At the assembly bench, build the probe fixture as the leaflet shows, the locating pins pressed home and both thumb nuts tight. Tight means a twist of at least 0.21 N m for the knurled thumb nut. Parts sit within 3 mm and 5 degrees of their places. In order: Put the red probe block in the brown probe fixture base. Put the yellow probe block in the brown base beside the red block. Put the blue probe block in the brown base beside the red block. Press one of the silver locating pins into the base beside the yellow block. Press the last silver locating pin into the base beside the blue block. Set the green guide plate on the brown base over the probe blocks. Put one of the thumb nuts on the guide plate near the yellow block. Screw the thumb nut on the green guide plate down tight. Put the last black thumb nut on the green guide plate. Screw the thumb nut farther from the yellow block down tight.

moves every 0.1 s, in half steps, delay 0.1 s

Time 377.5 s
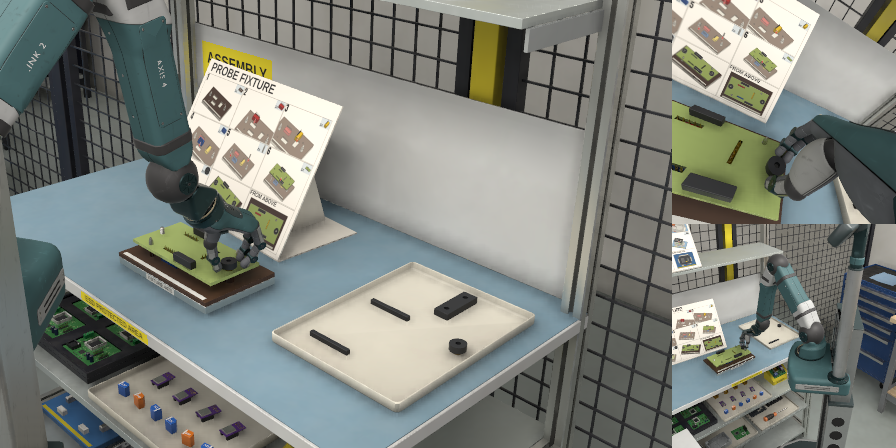C525 R461672581488597521585499552030t515525625i524570625m507570625e429538533

R497500506484472488500
R497498508484470486500
R497498506484470486500
R495500507486472488500
R495500505489478491500
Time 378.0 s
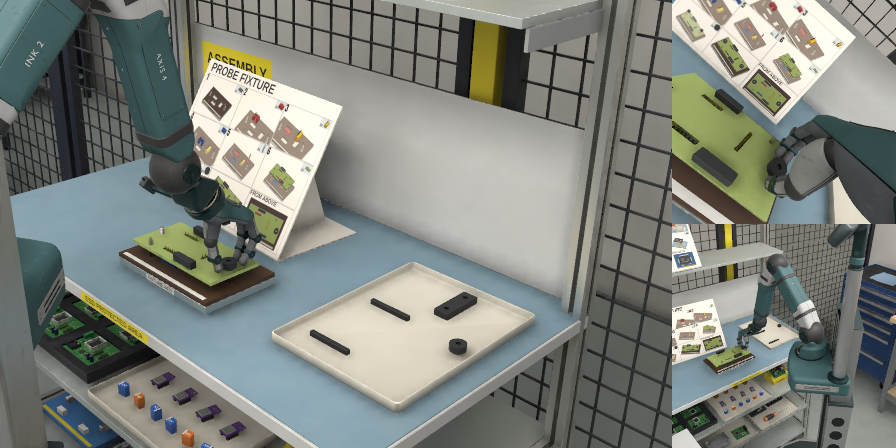C525 R461672582496600505570499572030t515525625i524570625m507569626e427537534

R496500503493486495500
R493500495497494496500
R492500485
R505500477500504500500
R523500477500508500500
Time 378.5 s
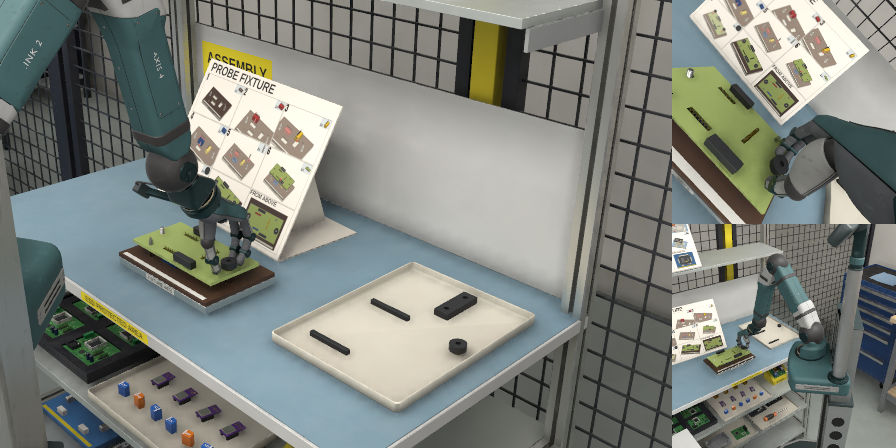C525 R460672581501600500563499578031t515525625i524571625m507571626e426536534

R532500496i499497500
R527500520i499495500
R506500529498496500500i500498500
R486500528500494500500
R473498524500492500500
